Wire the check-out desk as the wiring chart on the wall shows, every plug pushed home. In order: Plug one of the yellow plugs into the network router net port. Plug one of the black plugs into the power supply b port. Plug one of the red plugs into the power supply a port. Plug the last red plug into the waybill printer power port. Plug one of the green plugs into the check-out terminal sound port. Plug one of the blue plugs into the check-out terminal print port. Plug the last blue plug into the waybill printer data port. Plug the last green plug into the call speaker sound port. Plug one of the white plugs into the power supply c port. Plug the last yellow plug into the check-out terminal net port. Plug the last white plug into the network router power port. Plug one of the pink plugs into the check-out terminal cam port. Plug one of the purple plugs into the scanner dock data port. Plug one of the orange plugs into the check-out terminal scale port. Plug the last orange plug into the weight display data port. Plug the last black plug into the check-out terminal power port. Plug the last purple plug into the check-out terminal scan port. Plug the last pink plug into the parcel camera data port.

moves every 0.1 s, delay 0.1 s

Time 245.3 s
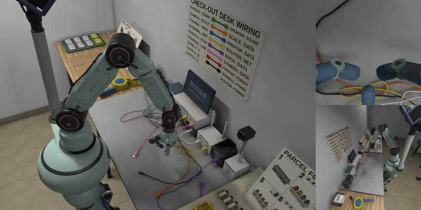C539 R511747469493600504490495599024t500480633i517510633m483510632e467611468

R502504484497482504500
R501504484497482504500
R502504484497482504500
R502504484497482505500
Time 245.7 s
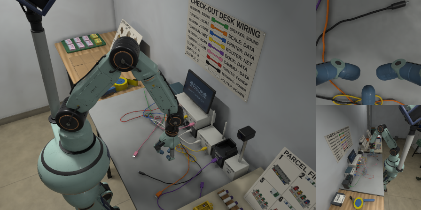C539 R511748462486599497463497593024t500480633i517510633m483510632e471614467

R502504484497482506500
R501505483497482507500
R502506483497483506500
R502507482498483506500
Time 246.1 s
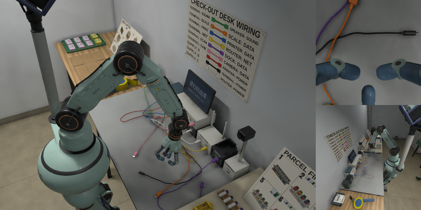C539 R512750454479597489439496579024t500480633i517510633m483510632e475618466

R502508482498483507500
R502509481497483508500
R501510480497483509500
R501511480498484509500
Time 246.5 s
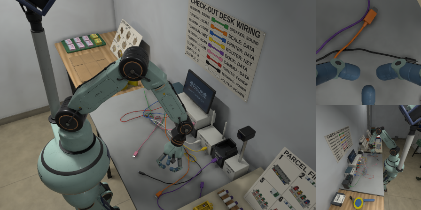C539 R512754446473594480421491561024t500480633i517510633m483510632e480623464

R500513482498486509500
R499514484498487509500
R498514488499489507500
R497514492499491506500
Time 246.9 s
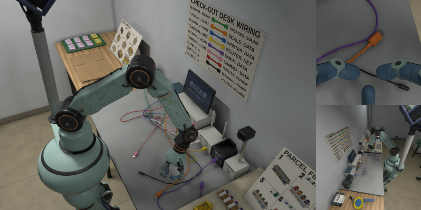C539 R512759438466589470412480543024t500480633i517510633m483510632e486630462

R496514495499495504500
R496513497
R497507498
R499503499500499500500
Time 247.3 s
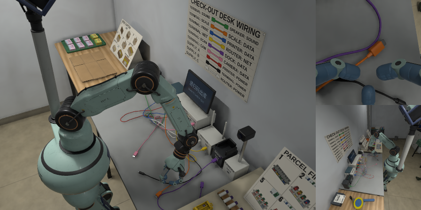C539 R510765435463587467410475535024t500480633i517510633m483510632e489636462

R500500500
R500500500500500500500
R499500499
R493503493500499500500
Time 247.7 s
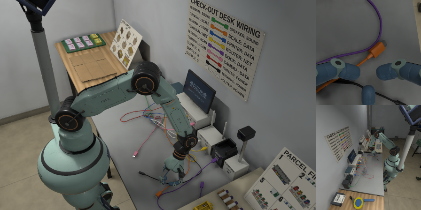C539 R510766434463587466410475535024t500480633i517510633m483510632e489636462

R486506486500498500500
R483508482500497500500
R483509482500497500500
R486511486
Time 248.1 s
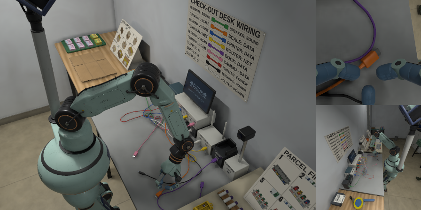C539 R505768429464587466409475532024t500480633i517510633m483510632e489636458

R491512490
R495512495
R498509498
R497505503500503500500
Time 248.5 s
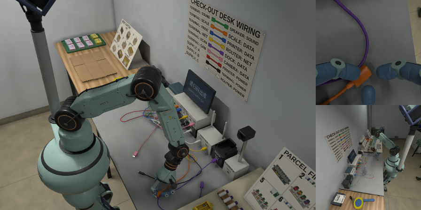C539 R501773425464587465408475531024t500480633i517510633m483510632e490639455

R494501507500506500500
R492500508500507500500
R492500509500507500500
R492500509500507500500
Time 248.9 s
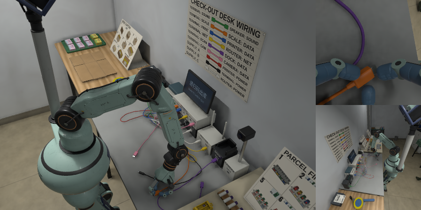C539 R498774427462586468411475537024t500480633i517510633m483510632e491639455

R492500508500506500500
R495500505500504500500
hold
hold
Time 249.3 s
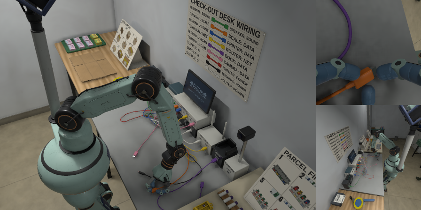C539 R495775430459587471414475545024t500480633i517510633m483510632e490639456

hold
R503500501500503500500
R507501502500506500500
R508502503500509500500
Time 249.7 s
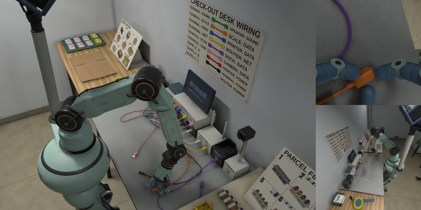C539 R496774431459587472415475547024t500480633i517510633m483510632e490639456

R508502503500511500500
R506503502500510500500
R504503501500507500500
R503502501
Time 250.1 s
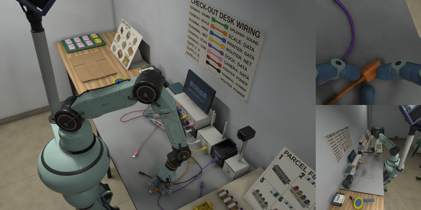C539 R499775432455586478423475559023t500481632i517510633m483510632e492642455

hold
R501502500t500498501
hold
Rt500497502
R501501499
R501501498t500503502i495497500m504498501
